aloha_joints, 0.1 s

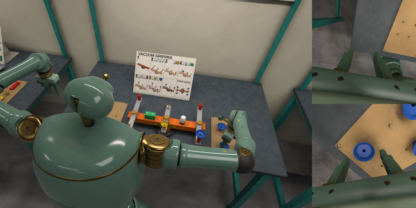R joints 76 90 -84 88 -115 89 91, 365 -594 77, -1 1 -100, 86 -50 -1, 70. L joints 128 79 -109 115 142 -121 76, 391 402 242, 0 0 -100, -1 -100 0, 45. Torso joints 339. Base. Camera -317 -293 1019, 68 11 -72, 18 -98 3
[2.236, 1.383, -1.905, 2.001, 2.471, -2.115, 1.328, 0.41, 1.323, 1.575, -1.472, 1.534, -2.011, 1.558, 1.593, 0.64, 0.339, 0.000, 0.000, 0.000]

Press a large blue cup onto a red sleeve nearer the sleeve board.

[2.235, 1.383, -1.905, 2.001, 2.471, -2.115, 1.328, 0.41, 1.321, 1.577, -1.473, 1.538, -2.011, 1.552, 1.599, 0.64, 0.339, 0.000, 0.000, 0.000]
